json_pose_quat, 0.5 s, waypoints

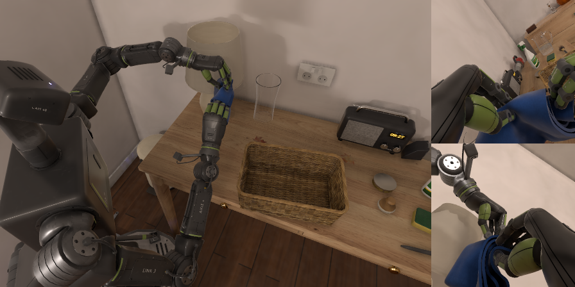R 499 145 289, 56 82 -10, 5 8 100, 9, tips 15 38 122, 21 61 124, 4 62 124, -12 62 122, -27 64 109. L 560 204 330, 44 -30 -85, -71 47 -53, 6, tips 16 -31 125, 22 -53 126, 3 -52 128, -12 -48 122, -28 -49 109. Camera 263 -506 863, 23 64 -73, 93 -36 -3
{"right": {"position": [0.499, 0.145, 0.289], "rotation": [0.197, 0.217, 0.709, 0.641], "gripper": 0.009, "thumb": [0.015, 0.038, 0.122], "index": [0.021, 0.061, 0.124], "middle": [0.004, 0.062, 0.124], "ring": [-0.012, 0.062, 0.122], "little": [-0.027, 0.064, 0.109]}, "left": {"position": [0.560, 0.204, 0.330], "rotation": [0.126, -0.453, 0.847, -0.247], "gripper": 0.006, "thumb": [0.016, -0.031, 0.125], "index": [0.022, -0.053, 0.126], "middle": [0.003, -0.052, 0.128], "ring": [-0.012, -0.048, 0.122], "little": [-0.028, -0.049, 0.109]}}

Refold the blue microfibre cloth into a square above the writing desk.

{"right": {"position": [0.502, 0.149, 0.290], "gripper": 0.000, "thumb": [0.019, 0.059, 0.113], "index": [0.020, 0.049, 0.120], "middle": [0.004, 0.055, 0.122], "ring": [-0.012, 0.059, 0.122], "little": [-0.027, 0.059, 0.109]}, "left": {"rotation": [0.127, -0.453, 0.847, -0.247], "gripper": 0.000, "thumb": [0.021, -0.075, 0.102], "index": [0.017, -0.025, 0.112], "middle": [0.006, -0.034, 0.117], "ring": [-0.012, -0.047, 0.121], "little": [-0.028, -0.050, 0.109]}}
